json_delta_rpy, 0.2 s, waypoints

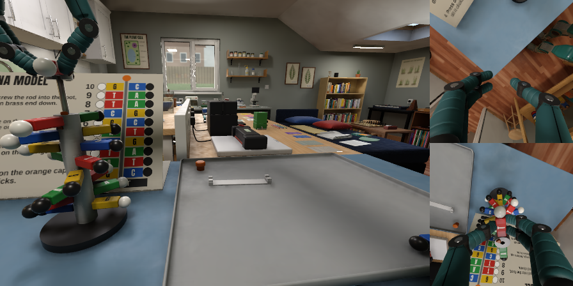R 488 44 253, 15 3 -99, -6 100 2, 11, tips 0 -15 144, 12 13 146, -12 13 146. L 464 333 291, 0 0 -100, -91 -42 0, 30, tips 0 24 145, 12 -23 147, -12 -23 147. Base. Head -24 15. Camera 191 -38 218, 88 -39 -26, -40 -91 0

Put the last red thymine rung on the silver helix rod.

{"right": {"position": {"x": -0.4, "y": -0.9, "z": -2.5}, "rotation": {"roll": 0.0, "pitch": 0.0, "yaw": -0.1}, "grip": 0.00, "thumb": {"thumb_x": 0.0, "thumb_y": 22.0, "thumb_z": -11.0}, "index": {"index_x": 0.0, "index_y": -18.0, "index_z": -8.0}, "middle": {"middle_x": 0.0, "middle_y": -20.0, "middle_z": -9.0}}, "left": {"position": {"x": 0.1, "y": -0.2, "z": -0.2}, "grip": 0.24, "thumb": {"thumb_x": 0.0, "thumb_y": 0.1, "thumb_z": 0.0}, "index": {"index_x": 0.0, "index_y": -0.7, "index_z": -0.1}, "middle": {"middle_x": 0.0, "middle_y": -0.1, "middle_z": -0.1}}, "base": {"forward": -0.1, "left": -0.1, "turn_left": 0.0}}
